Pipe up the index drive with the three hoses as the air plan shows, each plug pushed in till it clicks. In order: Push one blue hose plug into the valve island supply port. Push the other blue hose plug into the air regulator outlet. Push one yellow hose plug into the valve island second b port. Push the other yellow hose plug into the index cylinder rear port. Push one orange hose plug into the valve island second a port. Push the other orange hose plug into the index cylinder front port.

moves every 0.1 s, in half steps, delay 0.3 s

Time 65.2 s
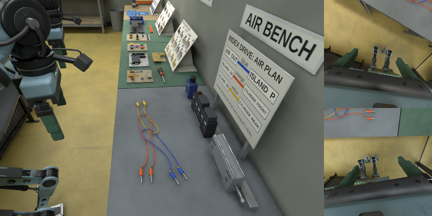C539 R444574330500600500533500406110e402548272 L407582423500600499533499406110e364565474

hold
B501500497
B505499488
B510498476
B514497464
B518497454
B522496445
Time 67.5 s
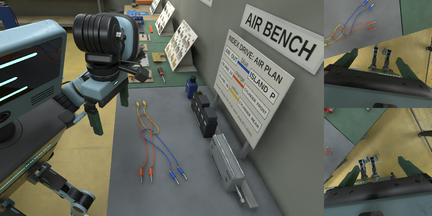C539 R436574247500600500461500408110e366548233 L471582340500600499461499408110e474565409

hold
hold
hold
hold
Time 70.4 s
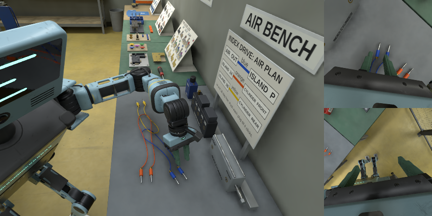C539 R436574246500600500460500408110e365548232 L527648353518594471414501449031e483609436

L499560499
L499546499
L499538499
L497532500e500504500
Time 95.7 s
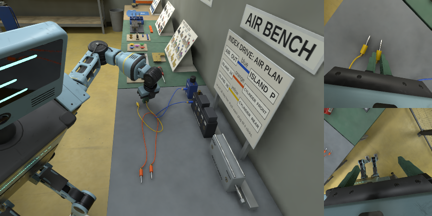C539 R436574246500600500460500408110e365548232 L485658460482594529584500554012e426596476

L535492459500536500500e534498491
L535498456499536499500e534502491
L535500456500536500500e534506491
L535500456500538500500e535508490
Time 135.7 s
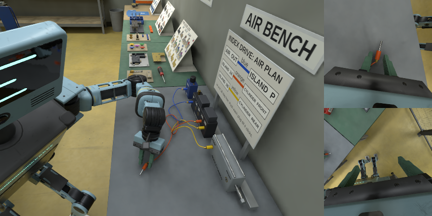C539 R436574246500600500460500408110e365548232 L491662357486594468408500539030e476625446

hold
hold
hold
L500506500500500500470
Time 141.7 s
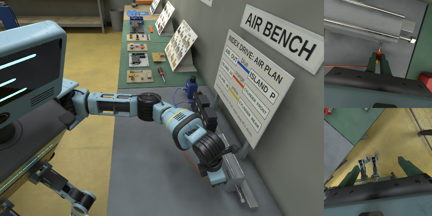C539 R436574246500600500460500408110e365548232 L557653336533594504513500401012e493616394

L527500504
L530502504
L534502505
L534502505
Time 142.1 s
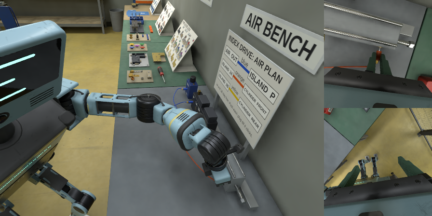C539 R435574246500600500460500408110e365548232 L560652337531595504513500401012e493615391

L524502504
hold
L518502504
L513502504
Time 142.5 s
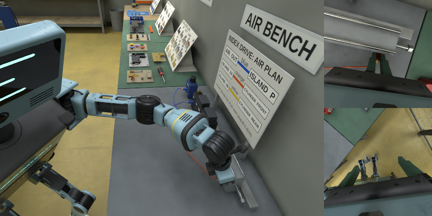C539 R435574246500600500460500408110e365548232 L563653337531595504513500401012e493614388

L506502503
L501500501
L499500501
hold
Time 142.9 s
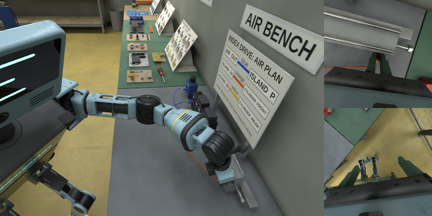C539 R436574246500600500460500408110e365548232 L563653337531595504513500401012e493615389

hold
L499500501501498499518
hold
hold
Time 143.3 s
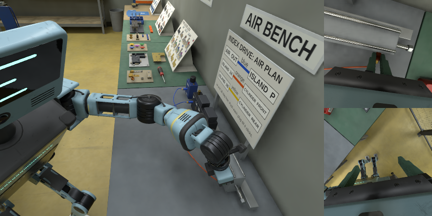C539 R436574246500600500460500408110e365548232 L563653337533594504513499401012e493615390

L500500500500500500500
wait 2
L494482500
L487462499
L477440495
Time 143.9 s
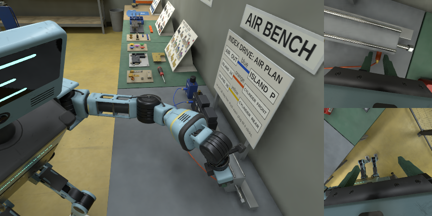C539 R436574246500600500460500408110e365548232 L563653337533594504514500401030e493615391

L466428495500500500517e499462510
L450422493
L435422492500500500533
L425428491
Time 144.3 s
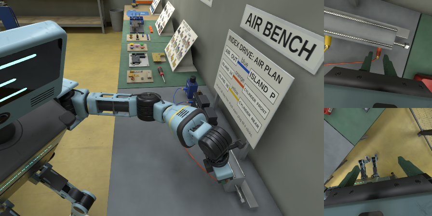C539 R436574246500600500460500408110e365548232 L560645337534594504514500401030e493612391

L424432489500500503520e494460517
L428440491500500503500e490446516
L435446492e487444516
L450458493e487450510
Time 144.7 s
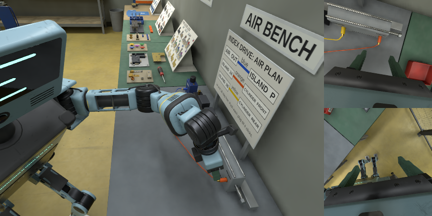C539 R436574246500600500460500408110e365548232 L546628335534594504513499401064e493605395

L466472495e490464504
L483486497e494482503
Le497490500
hold
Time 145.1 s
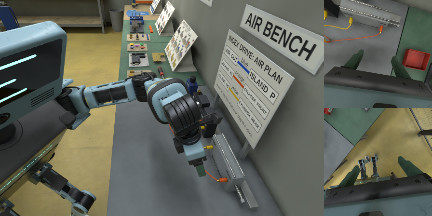C539 R436574246500600500460500408110e365548232 L532617333534594504513500401080e490593398

hold
hold
hold
hold
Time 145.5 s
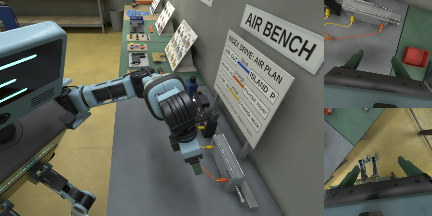C539 R436574246500600500460500408110e365548232 L530615333533594504513500401080e490590399

hold
hold
hold
hold
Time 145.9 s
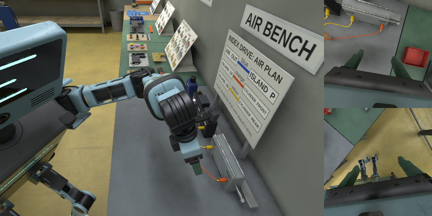C539 R436574246500600500460500408110e365548232 L530615333533594504513500401080e490590399

hold
hold
hold
hold
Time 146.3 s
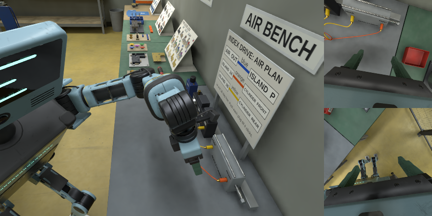C539 R436574246500600500460500408110e365548232 L530615333533594504513500401080e490590399

done
